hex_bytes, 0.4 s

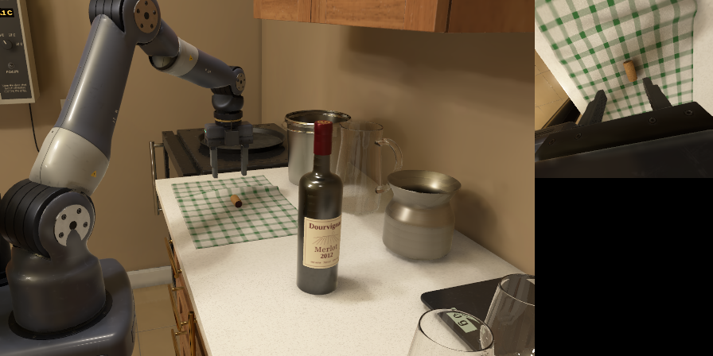R -92 386 1146, 0 100 -1, 96 0 29, 62. Camera 480, 0 33 94, 100 -1 0

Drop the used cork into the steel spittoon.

8247FD8148087F17D7768
